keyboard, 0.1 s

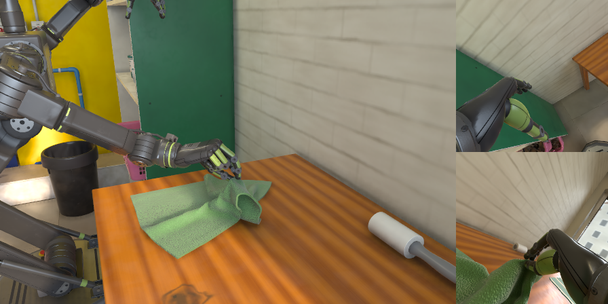R 8 359 780, 73 67 -15, 66 -74 -14, 1, tips 14 35 126, 24 48 125, 7 53 127, -10 42 57, -22 41 52. L -279 8 1319, 0 100 0, -93 0 -37, 96, tips 15 12 123, 21 -106 124, 4 -106 125, -13 -107 122, -28 -104 102. Camera 469, -1 36 93, 100 2 0

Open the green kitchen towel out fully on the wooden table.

R> a8 f7 s2 q1 j2 x1
